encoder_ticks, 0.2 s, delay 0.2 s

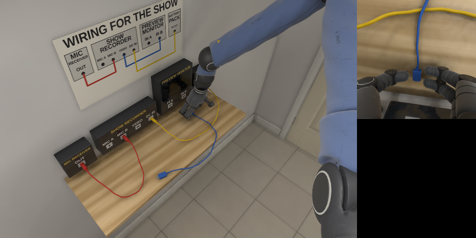R joints -1 117 -36 114 -39 -3 49, 496 -796 17, 19 -18 -96, 48 87 -7, 32, tips 0 -28 158, 15 26 160, -15 26 160. Torso joints 710. Base. Camera 351 42 850, 17 -67 -72, -97 -25 0
2036,3378,1639,3344,1599,2016,2601,32,0,-28,158,15,26,160,-15,26,160,710,0,0,2048

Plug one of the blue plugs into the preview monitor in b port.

2036,3377,1634,3342,1610,2021,2569,32,0,-28,158,15,26,160,-15,26,160,710,0,0,2048
